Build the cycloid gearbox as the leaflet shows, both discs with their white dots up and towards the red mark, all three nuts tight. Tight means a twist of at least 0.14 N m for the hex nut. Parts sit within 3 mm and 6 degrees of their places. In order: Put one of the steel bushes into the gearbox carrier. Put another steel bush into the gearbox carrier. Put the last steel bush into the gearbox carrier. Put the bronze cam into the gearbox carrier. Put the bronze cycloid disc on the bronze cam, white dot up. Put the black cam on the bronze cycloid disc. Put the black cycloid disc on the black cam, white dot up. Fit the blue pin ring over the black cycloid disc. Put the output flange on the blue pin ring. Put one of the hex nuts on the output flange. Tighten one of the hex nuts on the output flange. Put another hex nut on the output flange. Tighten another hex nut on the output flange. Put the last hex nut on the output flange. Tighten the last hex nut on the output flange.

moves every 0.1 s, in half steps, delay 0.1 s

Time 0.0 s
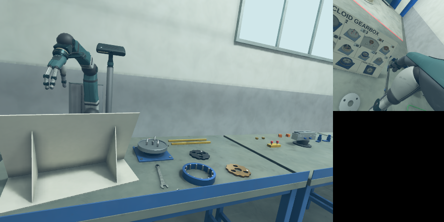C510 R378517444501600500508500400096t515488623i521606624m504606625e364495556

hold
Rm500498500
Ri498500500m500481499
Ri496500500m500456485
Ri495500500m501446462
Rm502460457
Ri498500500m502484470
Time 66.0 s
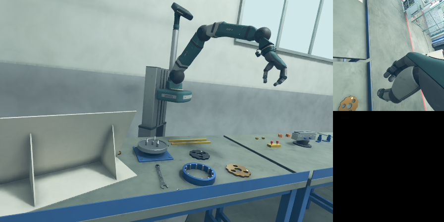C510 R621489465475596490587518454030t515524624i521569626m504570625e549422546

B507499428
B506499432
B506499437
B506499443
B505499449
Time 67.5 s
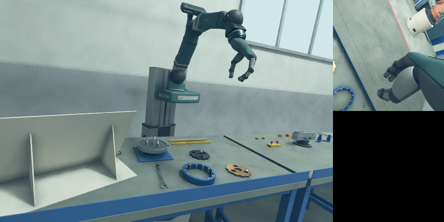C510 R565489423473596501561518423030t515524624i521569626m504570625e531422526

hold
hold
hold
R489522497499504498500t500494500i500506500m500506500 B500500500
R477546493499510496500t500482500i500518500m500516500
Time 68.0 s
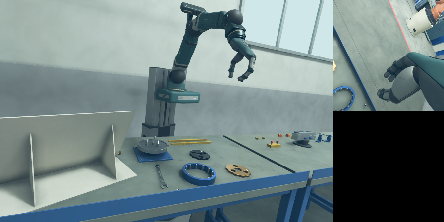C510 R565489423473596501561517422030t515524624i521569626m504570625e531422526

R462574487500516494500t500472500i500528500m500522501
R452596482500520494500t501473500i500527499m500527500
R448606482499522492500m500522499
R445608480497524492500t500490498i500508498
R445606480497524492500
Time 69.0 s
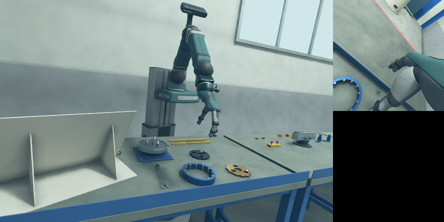C510 R539543413488599506527509404096t515488623i521604625m504607625e524435509

R444608478495522491500
R444608478495522491500
R446604478496522493500
R449598479496520493500
R461576484496516495500
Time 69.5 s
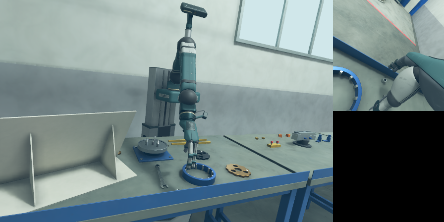C510 R525572407497600505507506400096t515488623i521604625m504607625e519453496

R473550488497510497500
R485524494
hold
hold
hold
hold
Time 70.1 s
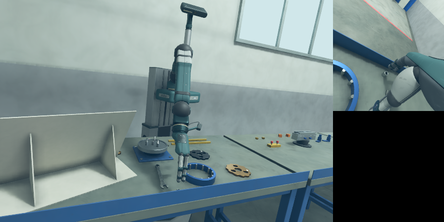C510 R520581405500600504501504400096t515488623i521604625m504607625e516463492

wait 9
R496508482500502500500
R493516466
R494526475
R497534492498500501500
R501536502
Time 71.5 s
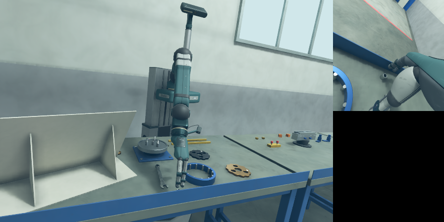C510 R519585401500600504500504400096t515488623i521604625m504607625e515469490

R501534502
R501532502
R500528506
R499514511
R499504517
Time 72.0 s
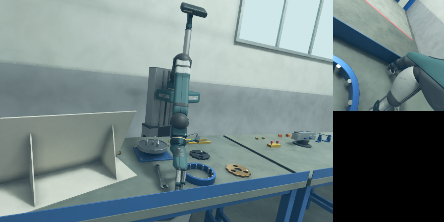C510 R519594401500600504500504400096t515488623i521604625m504607625e515476489

R500500519
R500500519
R502500518
R501498516
R499498517
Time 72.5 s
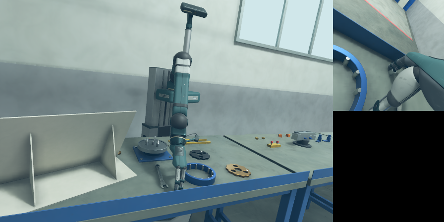C510 R519594406500600503500503400096t515488623i521604625m504607625e515473489

R500500519
R500500519
R500500519
R500500519
R501500516
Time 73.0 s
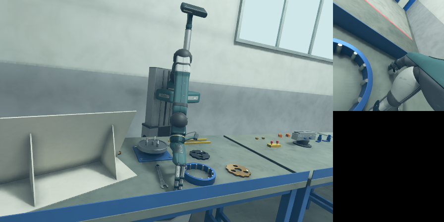C510 R519594411500600503500503400096t515488623i521604625m504607625e515469490

R501496508
R500490500
R499470498
R499450498
R500444500
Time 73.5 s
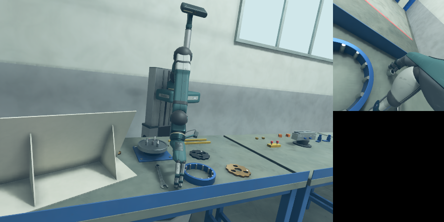C510 R519591413500600503500503400096t515488623i521604625m504607625e515466491

R500452500
R502472499
R500492500
hold
hold
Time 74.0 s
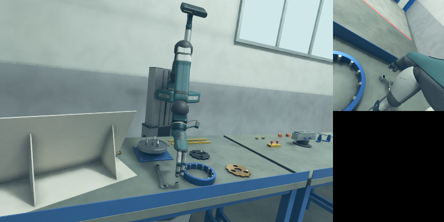C510 R519581413500600503500503400096t515488623i521604625m504607625e515458494

hold
Rm500499500
Ri499502499m500487501
Ri497502499m501456488
Ri495502499m502443464
Rm502459455
Rm502482467
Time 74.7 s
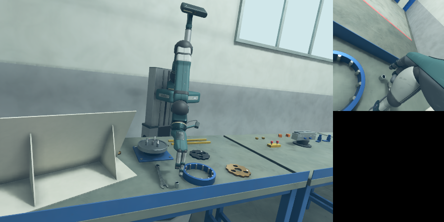C510 R519581413500600503500503400075t515488623i517605624m505552600e515458494

hold
Rm500498493
hold
R499500498t500506501i500497501
R496500482497502499500t500517502i499489502
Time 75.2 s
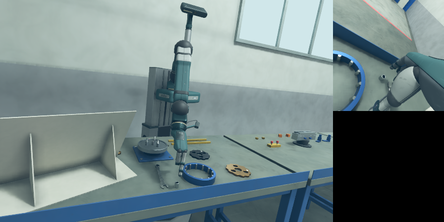C510 R519581413500600503500503400071t515488623i516606624m506543575e515458494

R492500465496502499500t500517501i499489501
R490502457496502499500t500513500i500487500
R489502460496502499500t500512500i500489500
R493500473t500515500i500488500
R497500491t500515500i500488500
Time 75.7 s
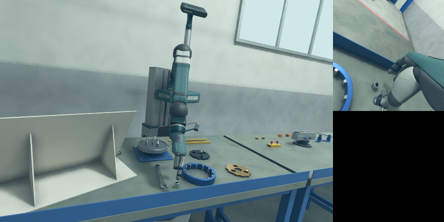C510 R517582403500600500498500400039t515511624i515586625m506543575e514463492

Rt500511500i500488500
Rt500507500i500488500
Rt500500499i500497500m500500499
Rt500499500i500497500
Rt500501499i500496499
Rt500500501i500497500
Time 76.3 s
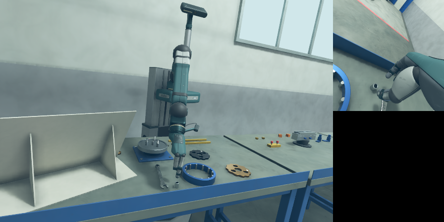C510 R517582403500600500498500400019t515523624i515572626m506543574e514464492

Rt500502500i500497500
R501510497i500499500m500501501
R503526497t500505499i500495499m500501500
R503540497t500501500i500499500m500500501
R505546496i500501500
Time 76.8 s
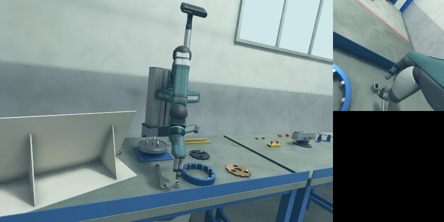C510 R517584403500600500499500400015t515526624i515568625m506544574e514467491

R504544499500498500500
R502532499
R500518500
R500506500
R500502500
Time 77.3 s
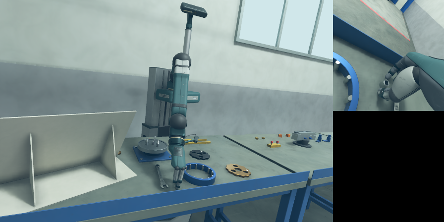C510 R518594402500600500499500400014t515526624i516568625m506543575e515475489

hold
hold
Rt500504500i500496500
hold
Rt500504500i500496500
Rt500504500i500496500
